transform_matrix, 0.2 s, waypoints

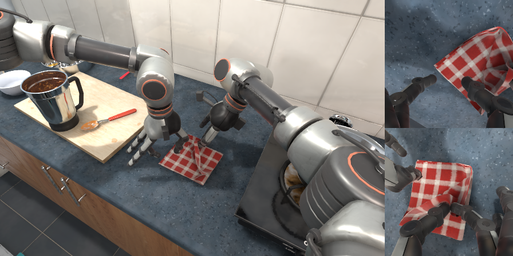R 643 32 912, -27 39 -88, 95 22 -20, 0, tips 0 -7 146, 23 77 145, 0 9 148, -23 77 145. L 556 102 914, 3 -3 -100, 71 -71 4, 37, tips 0 28 145, 23 -102 130, 0 -26 147, -23 -102 130. Camera 215 -164 1418, 63 35 -69, 49 -87 1
right matrix: -0.117 0.955 -0.273 0.643 0.895 0.221 0.387 0.032 0.429 -0.199 -0.881 0.912; gripper: 0.000; thumb: 0.000 -0.007 0.146; index: 0.023 0.077 0.145; middle: 0.000 0.009 0.148; ring: -0.023 0.077 0.145
left matrix: 0.708 0.705 0.026 0.556 0.706 -0.708 -0.031 0.102 -0.003 0.041 -0.999 0.914; gripper: 0.037; thumb: 0.000 0.028 0.145; index: 0.023 -0.102 0.130; middle: 0.000 -0.026 0.147; ring: -0.023 -0.102 0.130

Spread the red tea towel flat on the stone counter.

right matrix: -0.118 0.955 -0.272 0.643 0.896 0.220 0.386 0.032 0.429 -0.198 -0.882 0.912; thumb: 0.000 0.004 0.141; middle: 0.000 -0.009 0.140
left matrix: 0.708 0.705 0.027 0.556 0.706 -0.708 -0.031 0.102 -0.003 0.041 -0.999 0.914; index: 0.023 -0.102 0.129; middle: 0.000 -0.027 0.147; ring: -0.023 -0.102 0.129
